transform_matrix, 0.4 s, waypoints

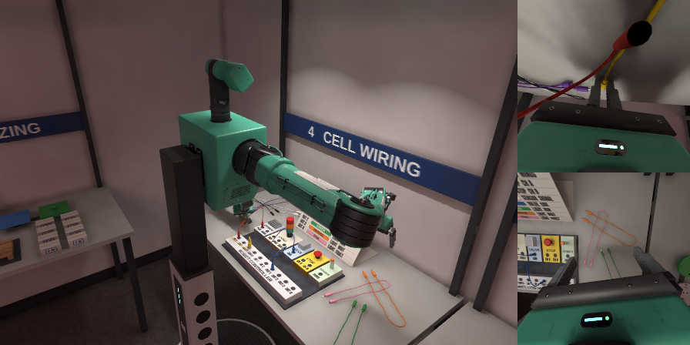R 434 -456 337, 34 8 -94, 22 -98 0, 110. L 368 415 16, 23 60 -77, -93 36 0, 11. Base. Camera -509 -1103 1089, 50 76 -42, 83 -55 -1
right matrix: 0.913 0.221 0.343 0.434 0.207 -0.975 0.078 -0.456 0.351 -0.001 -0.936 0.337; gripper: 0.110
left matrix: -0.279 -0.931 0.234 0.368 -0.716 0.364 0.595 0.415 -0.640 -0.001 -0.769 0.016; gripper: 0.011
base: 0.000 0.000 0.000

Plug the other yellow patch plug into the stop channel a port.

right matrix: 0.913 0.221 0.343 0.435 0.207 -0.975 0.078 -0.456 0.351 -0.001 -0.936 0.337
left matrix: -0.279 -0.931 0.236 0.338 -0.717 0.365 0.594 0.400 -0.639 -0.004 -0.769 0.064; gripper: 0.000
